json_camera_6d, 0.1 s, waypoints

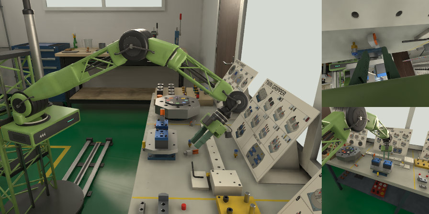R 134 156 1001, -68 73 7, 27 34 -90, 32. Camera 535, 0 -94 -35
{"arm": {"position": [0.134, 0.156, 1.001], "rotation": [0.681, 0.594, 0.429, 0.272, 0.340, -0.900], "gripper": 0.032}}

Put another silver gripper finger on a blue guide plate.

{"arm": {"position": [0.132, 0.169, 1.006], "rotation": [0.681, 0.593, 0.430, 0.271, 0.341, -0.900], "gripper": 0.032}}
